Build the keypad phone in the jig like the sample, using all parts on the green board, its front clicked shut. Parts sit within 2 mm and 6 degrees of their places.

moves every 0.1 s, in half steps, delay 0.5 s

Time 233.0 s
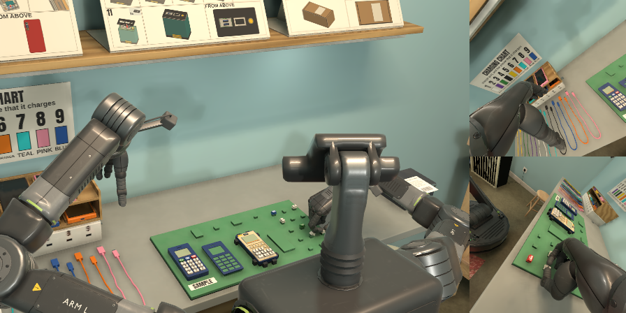C528 R572715547500600500410500456000t518536606i519557607m507543568r491540561l479540555e638676500 L444643476500600500549500413096t515512623i521394624m504394625r487393622l472396602e419635396

R497480496500504500500
R484464488502518498500
R466454476501536494500
R444460461503558492500e527476488
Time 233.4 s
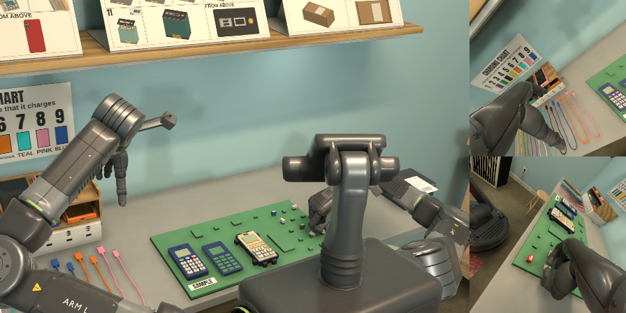C528 R572715547500600500410500456000t518537606i519557607m507543568r490541560l478540555e638676500 L444643476500600500549500413096t515512623i521394624m504394625r487393622l472396602e419635396

R429474454503576490500
R422486450503582490500
R420494451505584489500
R422498450505584489500
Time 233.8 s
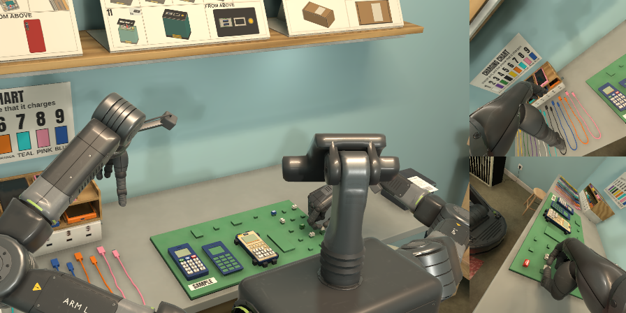C528 R570711546501600500407501464000t518537606i518557608m507544567r490541560l478540555e639674500 L444643476500600500549500413096t515512623i521394624m504394625r487393622l472396602e419635396

R422498450505584491500
R420500449503588492500
R418504449505590489500
R429510456505580489500
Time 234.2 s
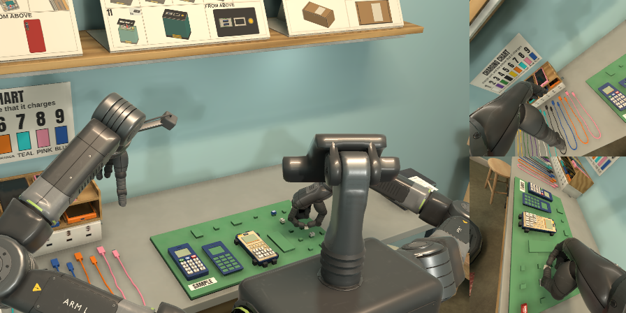C528 R557706537509600500402509515000t518537606i518557608m507544567r490541560l478540555e642671498 L444643475500600500549500413096t515512623i521394624m504394625r487393622l472396602e419635396

R447520467503560492500
R471520480501536496500
hold
R502502498
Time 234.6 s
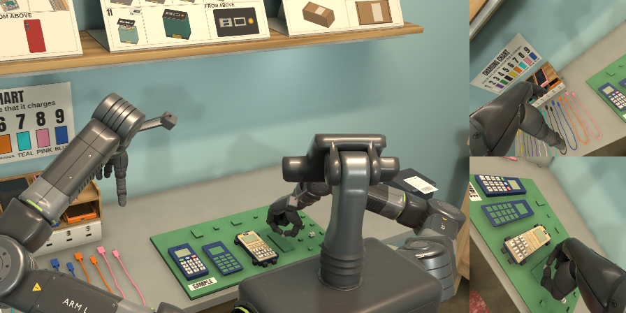C528 R541707527515599495427515567000t518537606i518557608m507544567r490541560l478540555e631674504 L444643476500600500549500413096t515512623i521394624m504394625r487393622l472396602e419635397

hold
hold
hold
R500498498
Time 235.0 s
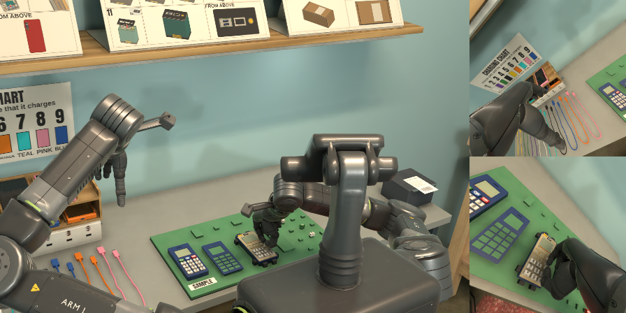C528 R531710521517598491457516589000t518537606i518557608m507544567r490541560l478540555e611679510 L444644476500600500549500413096t515512623i521394624m504394625r487393622l472396602e419635397

hold
R502500498500502500500
R502506498498504500500
R502508498
R502506498
R500502498
hold
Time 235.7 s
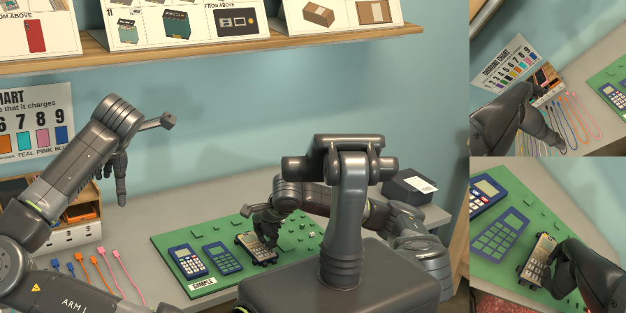C528 R532710521517598491457516589000t518537606i518557608m507544567r490541560l478540555e610680510 L444643475500600500549500413096t515512623i521394624m504394625r487393622l472396602e419635396

hold
R500498498498500502500t500502499
Rt500502500i500499499
Rt500499501i500501500m499500506r500500506l501499504
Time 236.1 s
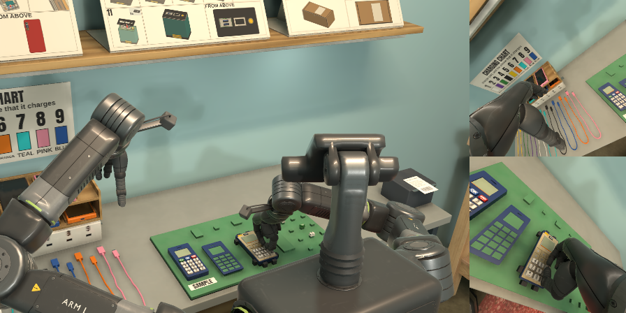C528 R532712521517598489459517590000t518537606i518557608m507544567r490541560l478540555e610680510 L444643476500600500549500413096t515512623i521394624m504394625r487393622l472396602e419635396

Ri500501501m499501505r500499506
Rm500500506l501499504
Rm500500502l500500502
Rl500500501
